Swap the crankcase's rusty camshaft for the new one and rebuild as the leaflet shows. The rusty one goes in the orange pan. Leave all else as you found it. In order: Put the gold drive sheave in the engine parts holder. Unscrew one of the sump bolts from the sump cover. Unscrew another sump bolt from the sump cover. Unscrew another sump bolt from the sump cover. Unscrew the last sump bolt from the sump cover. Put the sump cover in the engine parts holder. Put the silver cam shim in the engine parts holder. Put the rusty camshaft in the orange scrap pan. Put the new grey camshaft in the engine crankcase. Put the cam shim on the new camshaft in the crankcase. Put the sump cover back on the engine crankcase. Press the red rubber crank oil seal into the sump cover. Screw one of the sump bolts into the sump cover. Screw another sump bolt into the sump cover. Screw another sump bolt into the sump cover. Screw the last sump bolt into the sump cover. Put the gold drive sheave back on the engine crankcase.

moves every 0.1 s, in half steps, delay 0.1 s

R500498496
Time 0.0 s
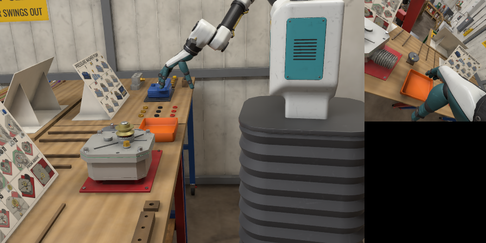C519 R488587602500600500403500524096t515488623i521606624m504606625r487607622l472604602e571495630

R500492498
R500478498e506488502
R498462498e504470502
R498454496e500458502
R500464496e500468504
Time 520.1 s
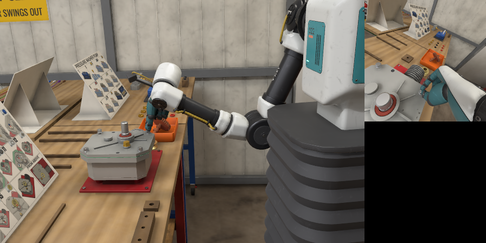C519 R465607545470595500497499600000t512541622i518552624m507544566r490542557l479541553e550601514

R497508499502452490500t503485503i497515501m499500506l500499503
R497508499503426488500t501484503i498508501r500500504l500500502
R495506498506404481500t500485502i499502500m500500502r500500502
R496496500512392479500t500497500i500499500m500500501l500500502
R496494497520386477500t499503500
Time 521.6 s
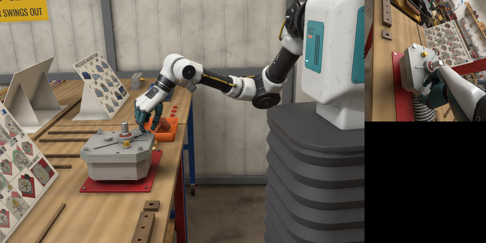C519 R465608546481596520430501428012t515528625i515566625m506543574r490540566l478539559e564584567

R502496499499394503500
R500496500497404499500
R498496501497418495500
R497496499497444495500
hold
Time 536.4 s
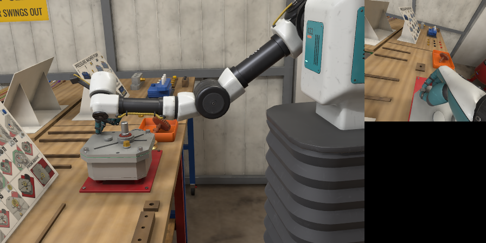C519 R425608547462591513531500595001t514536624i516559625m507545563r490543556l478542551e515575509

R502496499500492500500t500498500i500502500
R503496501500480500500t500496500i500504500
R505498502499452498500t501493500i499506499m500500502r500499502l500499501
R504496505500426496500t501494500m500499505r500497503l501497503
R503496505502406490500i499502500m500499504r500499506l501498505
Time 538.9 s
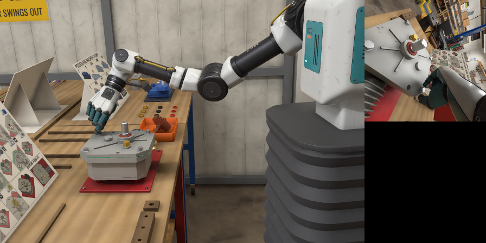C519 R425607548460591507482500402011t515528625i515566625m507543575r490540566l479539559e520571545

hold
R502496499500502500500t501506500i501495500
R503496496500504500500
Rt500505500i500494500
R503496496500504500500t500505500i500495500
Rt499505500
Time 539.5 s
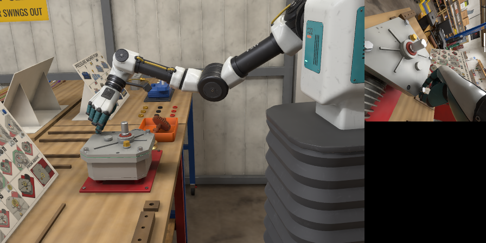C519 R425607548460591508481500402004t515533625i516561626m507544575r490540566l479539559e521572545

R504498498500504500500t500501499
R504498498500508500500t500506497i501491497m500500499r500500499l500500499
R504498498500516500500t502513495i503485494m500500497r500500497l500500497
R501496497501538497500t502517494i503481492
R500496496499562494500i503482493m500500497r500500497l501500497
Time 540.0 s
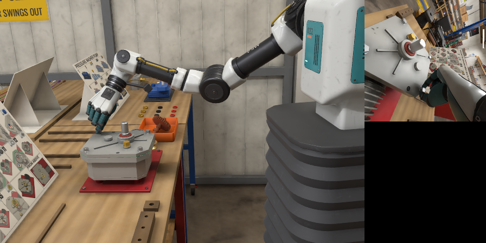C519 R425608547461591511472500404000t515536624i516558626m507544573r490540564l479539557e523575544

R500496496495586489500m500500497r500500497
R498496496489602487500m500500497r500500497l501501498
R496494497481610485500m500500497r500500497l500500498
R496494500472614484500
R497494504464614486500m500500497r500501497l500500498
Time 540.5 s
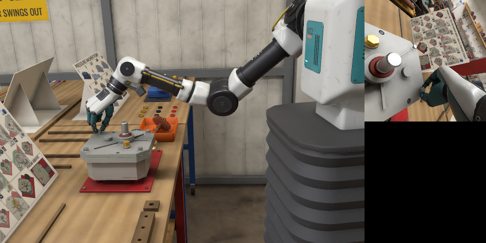C519 R424608547483596524418500443000t515536624i516559626m507544569r490540560l479540554e526582536

R498494505459616493500
R503496505456614501500m500500497l500501498
R505496506456612510500
R509496505460610517500m500500497r499501499l500501499
R510498502465610524500
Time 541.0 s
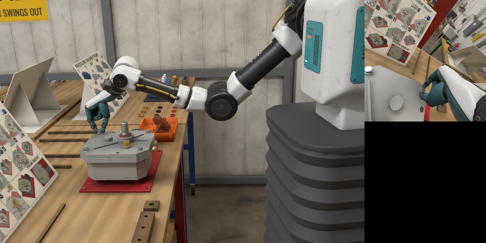C519 R424608548498600495406499535000t515536624i516558626m507544565r490541557l479540552e524583529

R510498497473610526500
R509498496480612527500t502516494m500501499r500502499l500501500
R508498494488614526500
R506498490496610520500
R504498489500602513500
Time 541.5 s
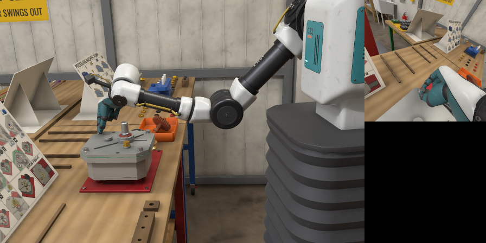C519 R425608548466594490472500596001t515536624i516558625m507545562r490543556l478542551e525586518

R501496493501578506500
R502496495501556502500
R501496497500528500500
hold
hold
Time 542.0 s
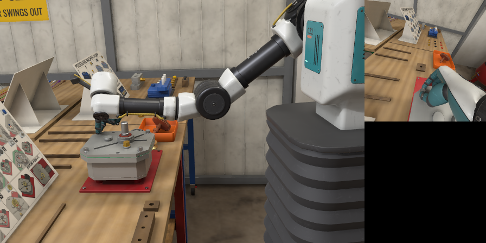C519 R425608547462592513531499595001t514536624i516558625m507545562r490543556l478542551e515575509

Rt504516495i503484494
Rt502508498i501492498
Rt500499500i500501500
R502496499501492502500t500498500i500502500
R502496499500480500500t500496500i500504500
R504496503499452498500t500494500i499506500m500499503r500498502l500499502
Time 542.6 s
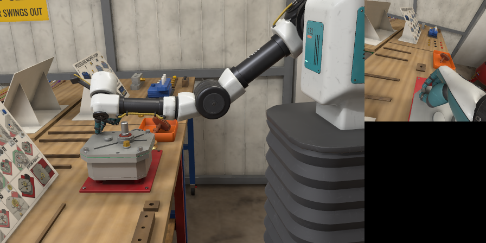C519 R425608547461591512528500596004t514533624i516560626m507545562r490543556l478542551e515575509

R504496505500426496500t501495500m500499504r500497504l501498503
R503496507502404490500m499499508r500498506l501498505
R500494504504392485500m499500505
R495492503511388477500m500500503
R493494499518388473500m500500502r500500502l500500502
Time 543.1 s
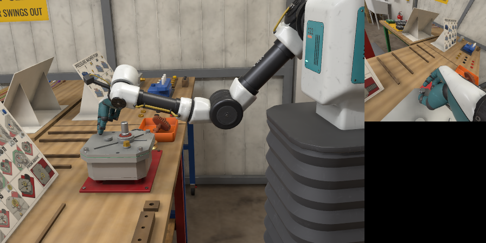C519 R425608548470595487460500592012t515528624i515566626m506544569r490540562l479539556e525586518

R494492496525390474500m500500502r500500502
R495492494533390475500m500500502r500500502l500500502
R498494492540390481500m500500502r500500502
R500496491545388487500m500500502r500500502
R505496491545388496500m500500502l501500501
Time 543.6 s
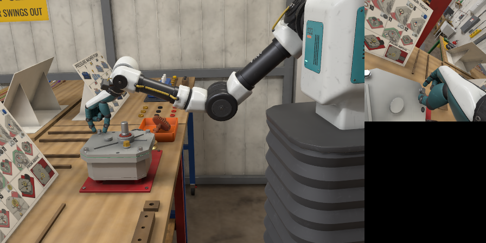C519 R424608548500600504401500513012t515528624i515566626m506543572r490540565l478539559e523582529

R507496492545386505500m500500502
R508498494537388513500
R510500497530388516500
R509498500521390516500
R511498504514390515500
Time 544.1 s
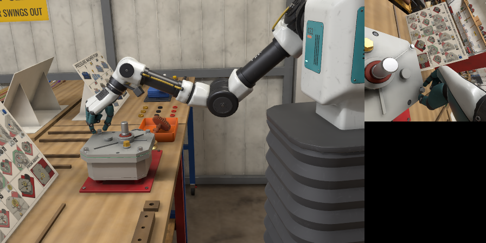C519 R425608547475594524432500427012t515528624i515566626m507543574r490540566l479539559e526581539

R509496505506402513500
R506496504501418506500
R504496500499448503500
hold
hold
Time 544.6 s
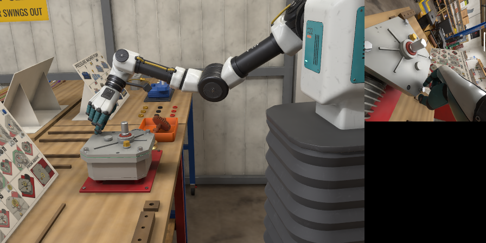C519 R425608548460591507482500402012t515528624i515566626m507543574r490540566l479539559e520571545

R504494498
hold
Rt500504500i501493499
R502496499500502500500
Rt500504500i501494500
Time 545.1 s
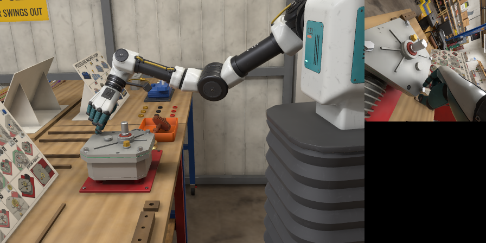C519 R425608548460591507482500402008t515530624i515563625m507543574r490540566l479539559e520571545

R502498499502504499500t500503500i500500501
R504498498502504499500t500503500i500501500
R504496498500504500500t500504500
R504496498500504500500t500504500
R504496498500508500500t500504500
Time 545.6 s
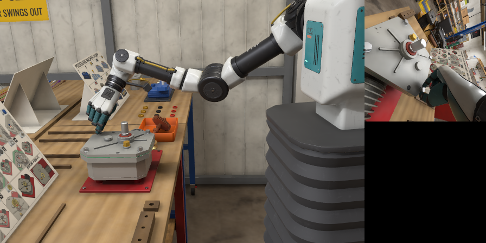C519 R425608548460591509479500402003t515535624i516562626m507543574r490540566l479539559e521572545

R502496495500520500500t500504500
R501496493499546498500t500504498i500493498m500500499r500500499
R498496492497570495500t501510496i502487496m500500497r500500497l500500498
R498496492493592490500t502516494i503482494
R496494495487604486500i503484494m500500497r500500497l501500497
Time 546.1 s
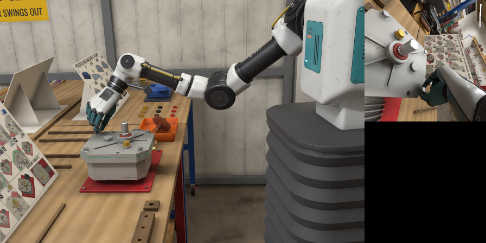C519 R425608548468593520446500416000t515537624i516560625m507543573r490540564l479539558e525578543

R495494498479610484500m500500497r500500497
R496494500470614484500t503516494m500500497r500500497l501500498
R497494504462616490500m500500497r500500497l500500498
R498494505455616495500
R503496505455612504500m500500497r500501497l500500498
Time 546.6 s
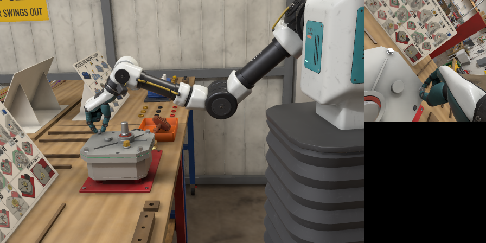C519 R424608548498599511400499493000t515537624i516559625m507544568r490540560l479540555e524582531

R505496506457612512500
R506496504462612518500t503517494i502486495m500500497r500501498l500501498
R508496503467612525500
R508498498476612527500
R509498496483614528500m500501498r499501499l500501499
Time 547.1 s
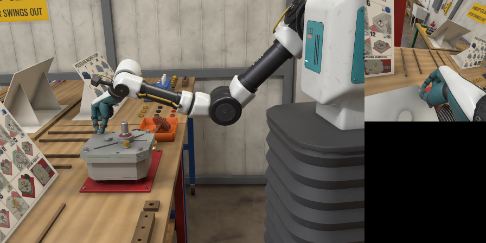C519 R425608548481597485436500576000t515537624i517559625m507544564r490541557l479540552e526585525

R506498495492612524500
R505498493497610517500
R503496492501596511500t504517494r500501499
R502496495502574504500
R501494497501546502500
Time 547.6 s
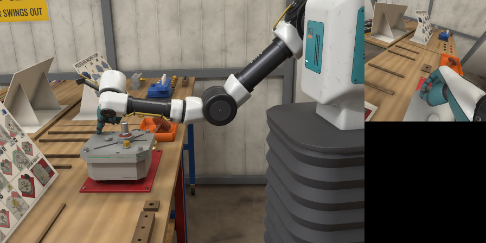C519 R425608547460591507517500598000t514537624i517559625m507545563r490542556l478541551e520581511

R502494499500522500500
hold
hold
hold
Rt503509497i500492498
Rt500501500i500499500
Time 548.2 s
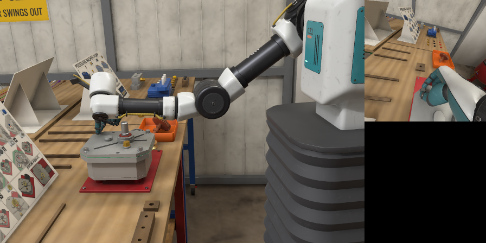C519 R425608547462591513532500595000t514537624i517559625m507545563r490543556l478541551e515575509

R503496501500492500500t500498500i500502500
R503496501500478500500t500496500i500504500
R504498503499452498500t501496500i500505500
R503496505500426496500i500502500
R503496507501404488500t501497500m500499504r500498502l500499502
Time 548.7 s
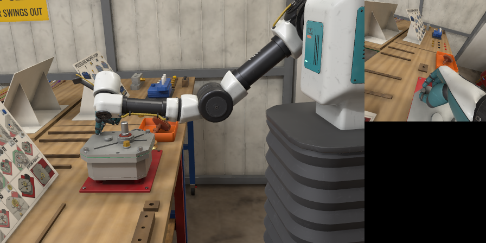C519 R425608548461592504511500599008t514531624i516564625m507545562r490543556l478541551e521582513

R500494504503394483500i499500500m500498507r500498506l500499503
R496494502511388477500t501498500i499501500m500498507r500500505
R493494499518386473500m500498504r500500503l501499505
R494494496525390474500t500499500m500500502r500500502
R495492494531392476500m500500502r500500502l501499504
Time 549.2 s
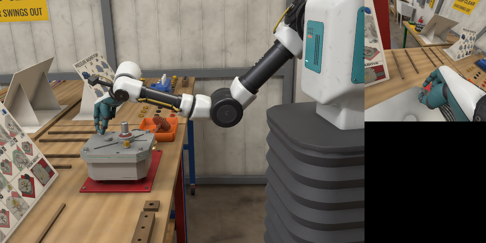C519 R425608548485598486429499570009t515529624i515565625m507542570r490541562l478540556e525585526

R497494490540390481500r500500502l500500502
R500494491545388487500m499500502r500500502
R505496491545388496500m499501502r500500502l500500501
R507498492543388506500
R508498494537388513500r500499501
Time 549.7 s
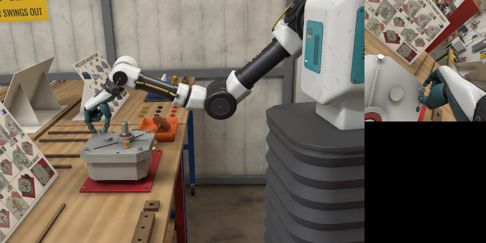C519 R424607548499599512400500493010t515528624i515565625m506542573r490541565l478539559e523582530

R510498497532386516500m500501501r500499501
R510498502521388516500
R510500502514392515500
R506498504506404513500
R505494502501420506500
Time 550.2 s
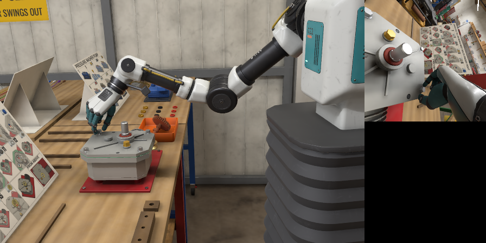C519 R425608548469593521446501416011t515528624i515565625m506543574r490540566l479539560e526579542

R505494502499448503500
R504494498498476501500
hold
hold
R504496500500500500500
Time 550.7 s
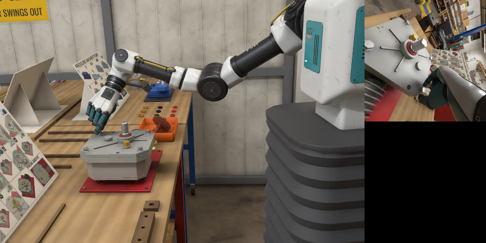C519 R425608548460591507482500402011t515528624i515565625m506543574r490540566l479539560e520571545

hold
R502496499
Rt500505500i500496500
R501496497502502499500
Rt500505500i500495500
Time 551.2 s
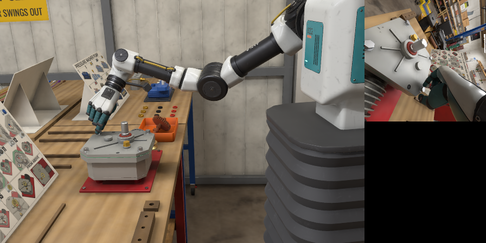C519 R425608548460591507482500402009t515529624i515564625m506543574r490540566l479539560e520571545

R503496496500504500500t500504500i500495500
R504496498500504500500t500504500i499500500
R504498498500504500500t500504500i500501500
R504498498500504500500t501504498i501493498
R503498496500508500500t501509497i502485496m500500497r500500497l500500498
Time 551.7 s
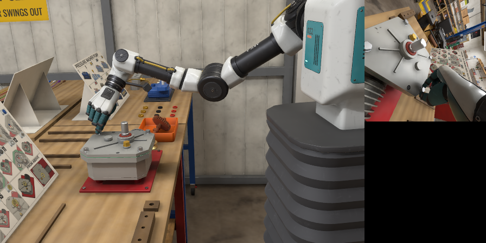C519 R425608548461591509479500402002t515535625i515562626m506544574r490540566l479539560e521572545

R503496496500520500500t502515494i503480493l501500497
R503496496499546498500t502516494i503482493m500500497r500500497
R500496496497570495500m500500497r500500497l501501497
R499496494493592490500m500500497r500500497
R496494495489604486500m500500497r500500497l500500498
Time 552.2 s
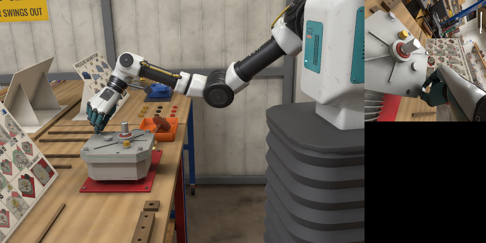C519 R424608548466592518453500412000t515536624i516559625m506544570r490540562l479539556e525578543

R495494498479612484500m500500497r500500497l500500498
R496494500470614484500
R497494504462614490500m500500497r500501498l500501498
R501494506457616494500
R503496505455612504500m500500497r500501498l500501498
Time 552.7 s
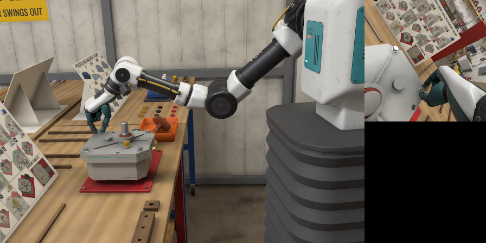C519 R424608548497599514401499484000t515536624i516558625m506544566r490540558l479540553e524582531

R504496505457610512500
R508496503463610520500
R510498502467610525500i503484494m500501499r499502499
R510498497476612527500
R509498496483612528500
